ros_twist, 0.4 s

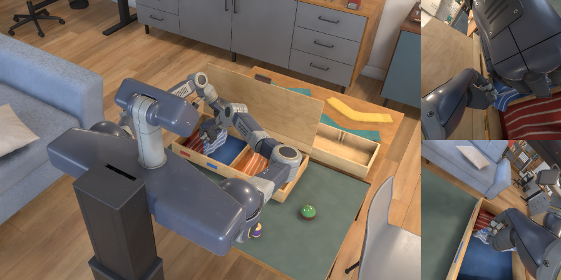R 540 162 103, 0 3 -100, 18 98 2, 0, tips 16 42 122, 21 57 124, 4 57 124, -13 55 122, -28 56 109. L 666 163 101, 14 3 -99, -20 98 0, 0, tips 15 -40 124, 22 -52 126, 5 -51 125, -13 -47 122, -27 -49 110. Base. Camera -506 -506 1207, 64 40 -66, 53 -85 0

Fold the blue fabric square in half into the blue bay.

right_twist: {linear: {x: -0.004, y: -0.010, z: -0.060}, angular: {x: 0.12, y: 0.01, z: 0.00}}
right_gripper: {position: 0.000}
right_thumb: {thumb_x: 0.000, thumb_y: 0.000, thumb_z: 0.000}
right_index: {index_x: 0.000, index_y: 0.000, index_z: 0.000}
right_middle: {middle_x: 0.000, middle_y: 0.000, middle_z: 0.000}
right_ring: {ring_x: 0.000, ring_y: 0.000, ring_z: 0.000}
right_little: {little_x: 0.000, little_y: 0.000, little_z: 0.000}
left_twist: {linear: {x: -0.003, y: -0.011, z: -0.061}, angular: {x: 0.13, y: -0.01, z: 0.00}}
left_gripper: {position: 0.000}
left_thumb: {thumb_x: 0.000, thumb_y: 0.000, thumb_z: 0.000}
left_index: {index_x: 0.000, index_y: 0.000, index_z: 0.000}
left_middle: {middle_x: 0.000, middle_y: 0.000, middle_z: 0.000}
left_ring: {ring_x: 0.000, ring_y: 0.000, ring_z: 0.000}
left_little: {little_x: 0.000, little_y: 0.000, little_z: 0.000}
cmd_vel: {linear: {x: 0.000, y: 0.000}, angular: {z: 0.000}}
